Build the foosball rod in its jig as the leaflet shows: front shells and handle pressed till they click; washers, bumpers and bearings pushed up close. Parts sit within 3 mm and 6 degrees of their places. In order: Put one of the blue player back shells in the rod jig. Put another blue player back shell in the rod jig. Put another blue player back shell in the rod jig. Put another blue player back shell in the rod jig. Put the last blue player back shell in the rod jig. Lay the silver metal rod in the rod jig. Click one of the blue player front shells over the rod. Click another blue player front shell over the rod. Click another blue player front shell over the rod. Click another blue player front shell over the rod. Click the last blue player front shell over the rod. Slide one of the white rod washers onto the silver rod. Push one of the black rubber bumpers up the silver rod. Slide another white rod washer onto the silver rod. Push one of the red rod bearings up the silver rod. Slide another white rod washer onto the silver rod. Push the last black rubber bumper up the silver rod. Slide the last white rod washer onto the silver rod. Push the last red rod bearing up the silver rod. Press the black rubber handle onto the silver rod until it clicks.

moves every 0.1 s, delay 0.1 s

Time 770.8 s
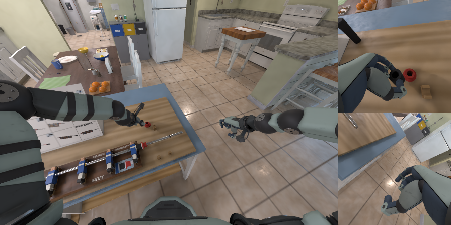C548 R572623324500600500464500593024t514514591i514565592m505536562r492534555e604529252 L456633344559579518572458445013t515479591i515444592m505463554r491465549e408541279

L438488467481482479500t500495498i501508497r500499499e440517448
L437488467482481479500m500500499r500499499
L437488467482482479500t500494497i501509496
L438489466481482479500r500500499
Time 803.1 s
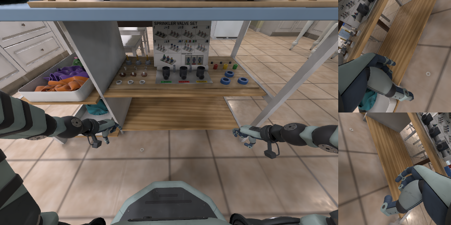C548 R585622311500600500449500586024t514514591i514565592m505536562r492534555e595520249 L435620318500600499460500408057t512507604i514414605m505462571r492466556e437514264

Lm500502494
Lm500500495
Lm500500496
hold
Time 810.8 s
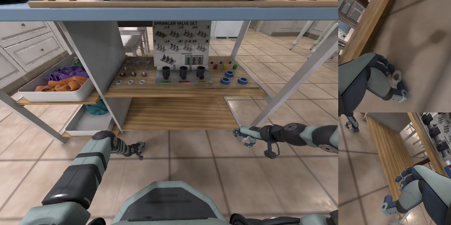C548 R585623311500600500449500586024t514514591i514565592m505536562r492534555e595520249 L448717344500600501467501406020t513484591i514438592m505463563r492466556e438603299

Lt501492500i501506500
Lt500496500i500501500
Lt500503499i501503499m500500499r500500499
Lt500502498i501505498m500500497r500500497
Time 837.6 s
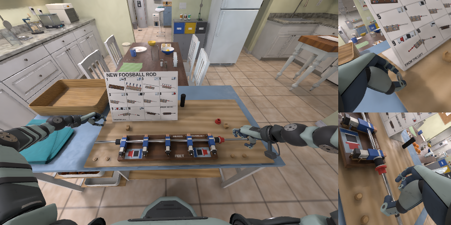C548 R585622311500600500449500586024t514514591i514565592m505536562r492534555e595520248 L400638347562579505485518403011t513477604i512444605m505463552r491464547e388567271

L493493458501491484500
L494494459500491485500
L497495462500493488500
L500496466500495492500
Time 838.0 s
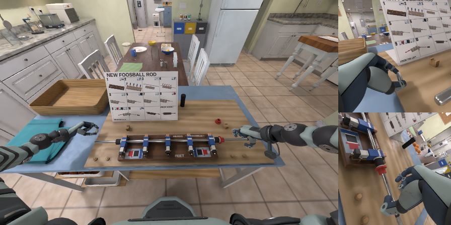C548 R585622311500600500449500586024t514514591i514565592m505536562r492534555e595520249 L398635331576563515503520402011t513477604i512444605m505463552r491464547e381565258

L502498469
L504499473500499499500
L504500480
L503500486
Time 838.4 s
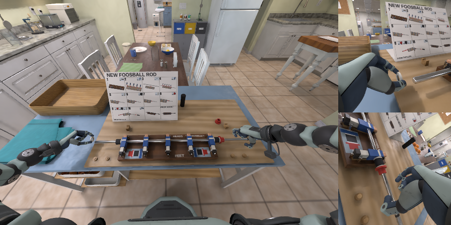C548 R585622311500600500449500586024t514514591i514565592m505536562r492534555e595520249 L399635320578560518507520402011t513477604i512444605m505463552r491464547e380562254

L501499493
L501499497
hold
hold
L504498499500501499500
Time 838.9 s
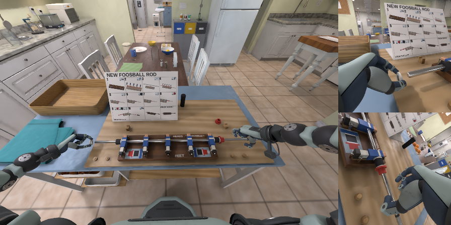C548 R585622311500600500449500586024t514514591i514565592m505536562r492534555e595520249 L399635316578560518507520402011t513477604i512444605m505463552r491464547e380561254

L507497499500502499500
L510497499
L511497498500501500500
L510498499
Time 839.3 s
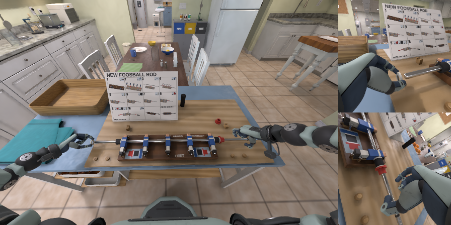C548 R585622311500600500449500586024t514514591i514565592m505536562r492534555e595520249 L402634316579559516505520402011t513477604i512444605m505463552r491464547e381560254

L508499499
L506499499
L503499499
L502500500t500491498i501509498r500499500
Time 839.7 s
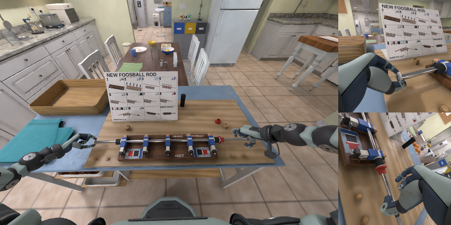C548 R585622311500600500449500586024t514514591i514565592m505536562r492534555e595520249 L405634316579559516505520402011t513477604i512444605m505463552r491464547e381559256

Lt500495499i501506499m500500501
L502499500t500496499i501505499m500500502r500500501
L502498499i501505499r500501502
Lm500500502
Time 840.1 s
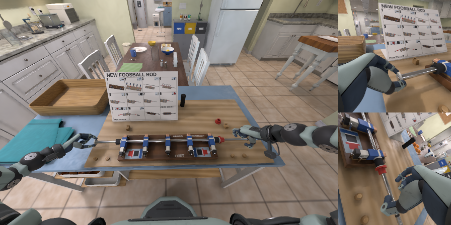C548 R585622311500600500449500586024t514514591i514565592m505536562r492534555e595520249 L406634316579559516505520402012t513478604i513443605m505463554r491464547e382559256

L501498498m500500502r500501502
L501499498
L501500498
L502500499
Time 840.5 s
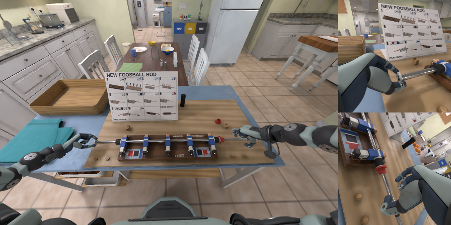C548 R585622311500600500449500586024t514514591i514565592m505536562r492534555e595520249 L406634316579559516505520402012t512478604i513443605m505463555r491465549e382558256

L502499499
hold
L501499500
hold
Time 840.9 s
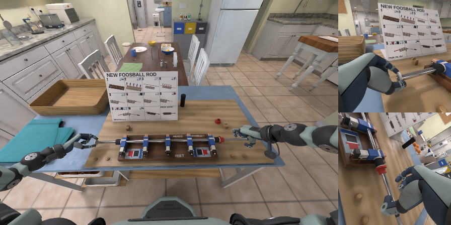C548 R585622311500600500449500586024t514514591i514565592m505536562r492534555e595520249 L406634316579559516505520402012t512478604i513443605m505463556r491465550e382558256

hold
L502499499
L503499499
L505499499
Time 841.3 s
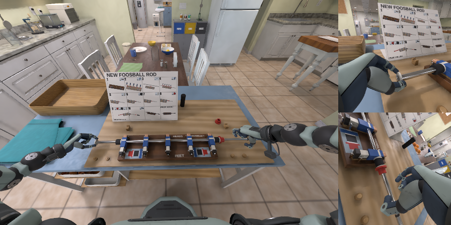C548 R585622311500600500449500586024t514514591i514565592m505536562r492534555e595520249 L407634316579559516505520402012t512478604i513443605m505463556r491465550e382558256

L505499499t501496499i500504499
Lt500499500i500501500
Lt500501500i500499500
L500499499
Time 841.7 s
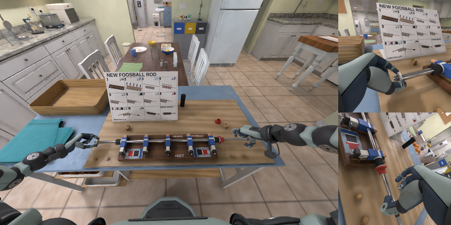C548 R585623311500600500449500586024t514514591i514565592m505536562r492534555e595520249 L408634316579559516505520402013t513478604i512443605m505463556r491465550e382558257

L498499499t500501500i500499500
L495499499t500501500i500499500
L491497498t500503500i500497500
L485493498t500506500i500494500m500500502r500500502
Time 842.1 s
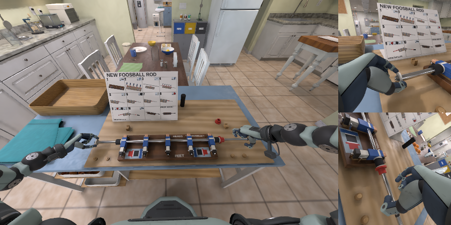C548 R585623311500600500449500586024t514514591i514565592m505536562r492534555e595520249 L407634316579559516505520402015t512479604i513442605m505463556r491465550e382558256

L482489499t500506500m500501504r500501504
L485487499m500500505r500501504
L491487499m500500504r500501504
L497491499m500500503
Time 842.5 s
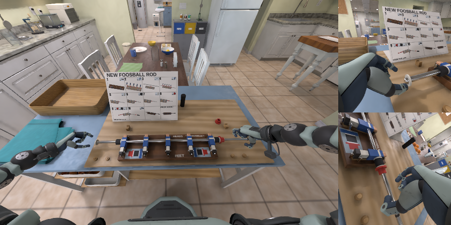C548 R585622311500600500449500586024t514514591i514565592m505536562r492534555e595520249 L400630316579559516505520402023t512485604i513436605m505463560r491466553e382557254

L500496499
hold
hold
hold
Lt500503501i500496501
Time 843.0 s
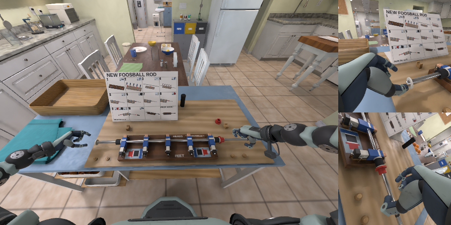C548 R585622311500600500449500586024t514514591i514565592m505536562r492534555e595520249 L399628316579559516505520402023t512486604i513436605m505463562r491466555e382556254

Lt500510501i500488501
Lt500518500i500481499
Lt500521499i500480498
Lt501516498
hold
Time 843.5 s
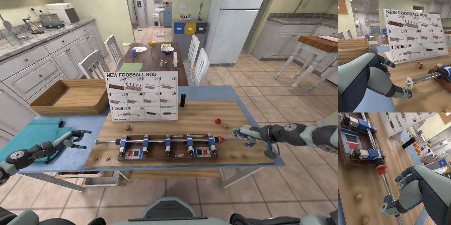C548 R585622311500600500449500586024t514514591i514565592m505536562r492534555e595520249 L399628316579559516505520402053t512505605i512414605m505463562r491466555e382556254

hold
hold
L508499501t500499501i500502501
L519498504t500495501i500505501
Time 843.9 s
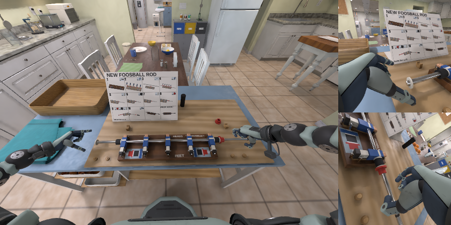C548 R585622311500600500449500586024t514514591i514565592m505536562r492534555e595520249 L400628316579559516505520402059t513510603i512412604m505463562r491466555e382556254

L534497508499501502500t500492500i500508498
L547496512499501503500t500490497i500510494
L559495515498500503500t500490493i500510489
L564496516498500503500t500493494i501510488
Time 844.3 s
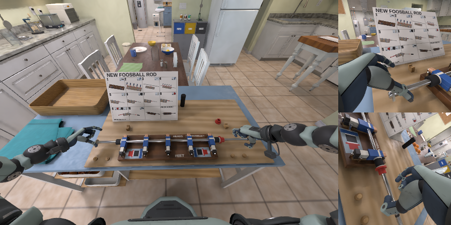C548 R585622311500600500449500586024t514514591i514565592m505536562r492534555e595520249 L419627321578561515504518402042t514499602i513425600m505463562r491466555e389548262

L567497516498500504500i501509492
L566499516498500504500t503504492
L567499516498500503500i500503499
L566500516498500503500t499501489i500504500
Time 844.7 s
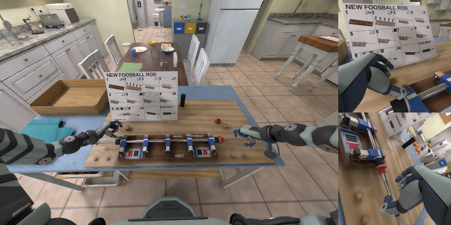C548 R585623311500600500449500586024t514514591i514565592m505536562r492534555e595520249 L447627329575565513503516401031t513493598i513434592m505463562r491466555e402542274

L565501517498500504500t499497493i500503500
L566501517497500504500t500492495
L566502517497500503500t500499500i500502500
L566503517498500503500t500498501i501504499m500500499r500500499
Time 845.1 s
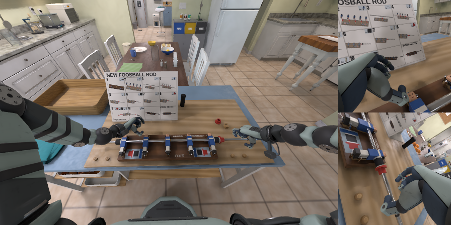C548 R585623311500600500449500586024t514514591i514565592m505536562r492534555e595520249 L471628335572569510502512401026t513489591i513437592m505463562r491466555e416539283

L566504517498500503500t500500499i500499500m499500500r501500500
L564504517498500503500t500497498i500499500
L565505517498500503500m500500501r500500501
L565505517498500504500
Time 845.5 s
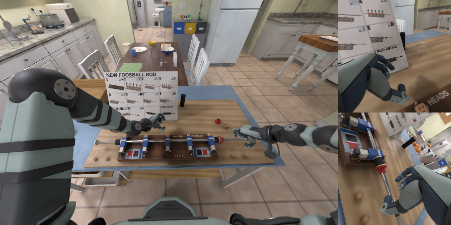C548 R585623311500600500449500586024t514514591i514565592m505536562r492534555e594520248 L503630344568573507501509400024t513487591i514437591m505463562r492467555e447538291

L564506516497499504500t500498499i500503499m501500499r500500499
L565507516497499503500t501499500i500499500m501500500r500499500e540520505
L566508517497500503500t501498500i500499500m500501500e529531510
L563508517498500503500m500500501r500500501e522540513
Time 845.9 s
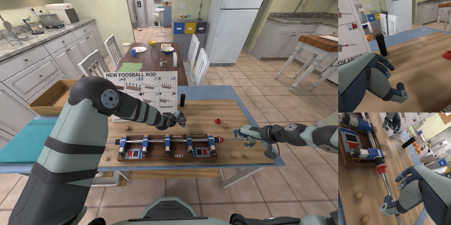C548 R584623311500600500449500586024t514514591i514565592m505536562r492534555e594519249 L531633351565576503501504400022t514485590i514437591m506463562r492466555e464546293

L558508516498499503500t500499500e521545512
L550507514498499502500e523545508
L536505509e520537504
L522503505500500501500e514525500
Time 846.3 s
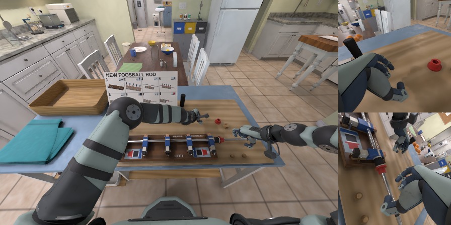C548 R584623310500600500449500586024t514514591i514565592m505536562r492534555e594519248 L553637356562578501502501400021t514484590i514437591m506463563r492466556e473563296

L510501502e509514499
L502500500500500500500
hold
hold
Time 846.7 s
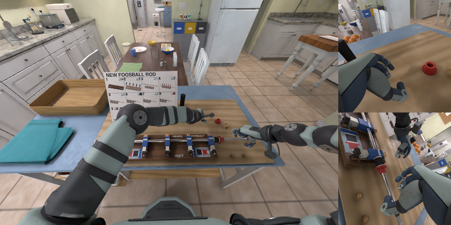C548 R584622311500600500449500586024t514514591i514565592m505536562r492534555e594519248 L556637357562579501502500400021t514484590i514437591m506463563r492466556e475566296

hold
L499499499
L498499499
L497499499
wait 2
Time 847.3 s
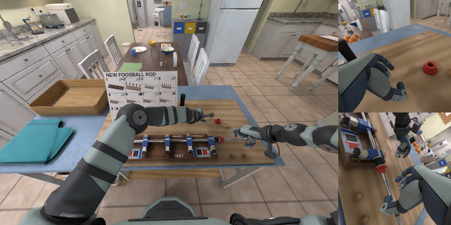C548 R584622311500600500449500586024t514514591i514565592m505536562r492534555e594519248 L555637357562579501502500400021t514484590i514437591m506463563r492466556e475566296

hold
B500496500
B500486500
B500473501
L503500499 B500461501
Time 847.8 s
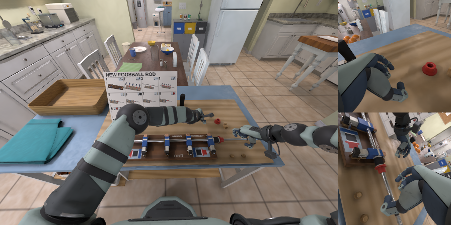C548 R585622311501600500449500586024t514514591i514565592m505536562r492534555e598519248 L556637358562578501502500400021t514484590i514437591m506463563r492466556e479566296

B501455501
B501456501
B500463501
B500475500
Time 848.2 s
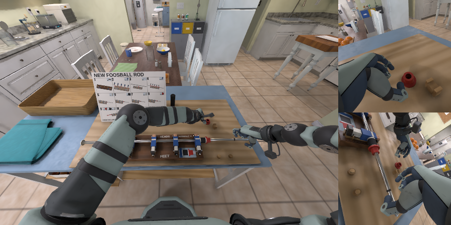C548 R584623311499600500449500586024t514514591i514565592m505536562r492534555e594519248 L555638357561579501502500400021t514484590i514437591m506463563r492466556e475566296

B500489500
hold
hold
hold
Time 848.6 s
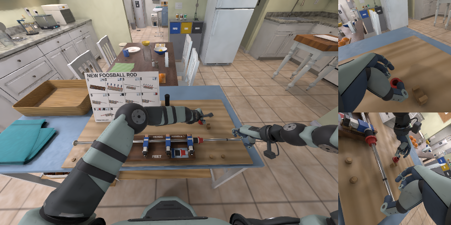C548 R584622311500600500449500586024t514514591i514565592m505536562r492534555e593519248 L555637358562578501502500400021t514484590i514437591m506463563r492466556e474566297

hold
hold
hold
hold
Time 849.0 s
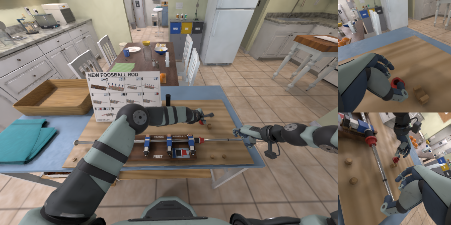C548 R584623311500600500449500586024t514514591i514565592m505536562r492534555e594519248 L555637358562579501502500400021t514484590i514437591m506463563r492466556e475566296

hold
hold
hold
L499503499
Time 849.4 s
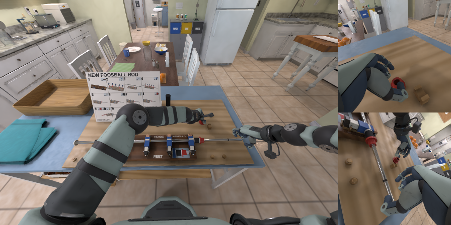C548 R584622311500600500449500586024t514514591i514565592m505536562r492534555e594519248 L555637358562579501502500400021t514484590i514437591m506463563r492466556e475566296

L498507499e498510502
L497513499e497517504
L497516500t500498500i500501500e498520504
L498514499t500495500i500505500e500516502
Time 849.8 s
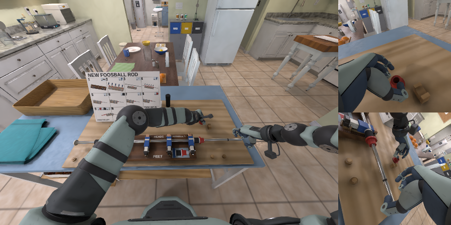C548 R584622311500600500449500586024t514514591i514565592m505536562r492534555e594519248 L555641358562579501502500400021t514484590i514437591m506463563r492466556e474571298

L499509499t501491500i501508500e503511501
L499504498t501489500i501511500e501506500
L499501499t500500499i500501500m500500499r500500499
Lt500500499i500501499m500500498r500500498
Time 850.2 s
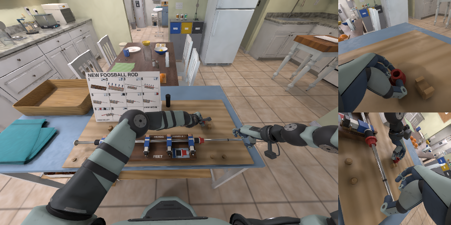C548 R584622311500600500449500586024t514514591i514565592m505536562r492534555e594519248 L555645358562579501502500400011t514477591i514444592m506463563r492466556e473574298

L499500499t500497498i501504497m500500497r500500497
Lt500495498i501505497
Lt500493498i501507498m500500497r500500498
Lt501493498i501507498m500500497r500500498
Lr500500498
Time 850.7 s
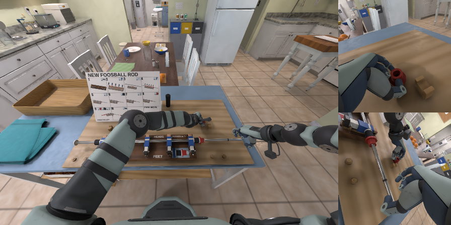C548 R584622311500600500449500586024t514514591i514565592m505536562r492534555e594519248 L555645358562579501502500400011t514477590i515444590m506463560r492466553e474574298

L499497499t501492497i501508497m500500497r500500498
L499494499r500500498
L495487498499499500500m500500497r500500498
L487479498498497499500
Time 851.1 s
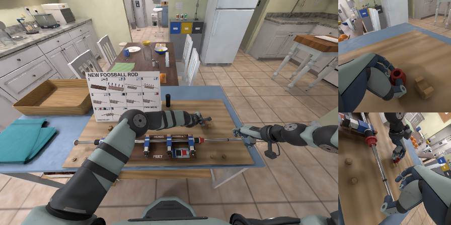C548 R584622311500600500449500586024t514514591i514565592m505536562r492534555e594519248 L555644358562579501502500400010t514477590i514444591m506463556r492466550e473573298

L474473497496495497500m500500498r500499498
L459470496493493496500
L447468495491492494500
L439468494490490493500m500499499r500499499
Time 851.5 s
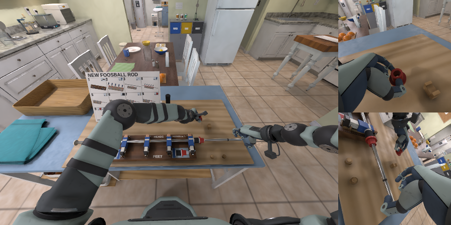C548 R584622311500600500449500586024t514514591i514565592m505536562r492534555e594519248 L542633357565576501510492401010t514477590i514444591m506463554r492465548e456559300

L436470492489489493500
L434473491488488493500
L434475491487488492500
L432477490486487492500e438490479
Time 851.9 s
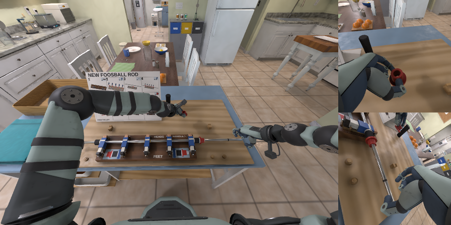C548 R585622311500600500449500586024t514514591i514565592m505536562r492534555e594519248 L516620354573568501524475406011t514477590i514444591m506462553r492464547e431550295

L431480489486487492500
L430481489486487492500
L429483488485486491500
L430485487485485491500
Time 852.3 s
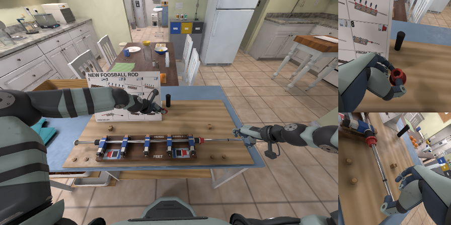C548 R585622311500600500449500586024t514514591i514565592m505536562r492534555e595519248 L491613350580560503536456417011t514477590i514444591m506462553r492464547e412548286

L431488487485485491500
L431491486485485491500
L430493485484485490500e466516464
L430496484484484490500
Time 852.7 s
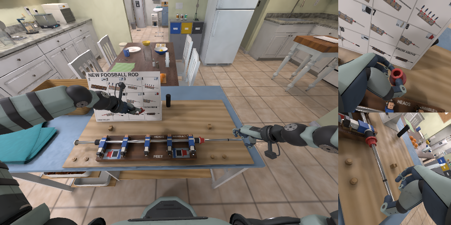C548 R585622311500600500449500586024t514514591i514565592m505536562r492534555e595520248 L458607345587549510545432441011t515477590i514444591m506462553r492464547e389552266

L430499484483484490500
L432503483483484490500
L432507482483483490500
L432510481482482490500
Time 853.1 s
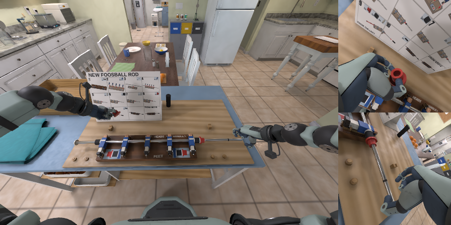C548 R585622311500600500449500586024t514514591i514565592m505536562r492534555e595519249 L429607338590538521543414471011t515477590i514444591m506462553r492464547e381559253

L433514480482482489500
L435518479482482489500
L437523477481482489500
L440527477481482489500
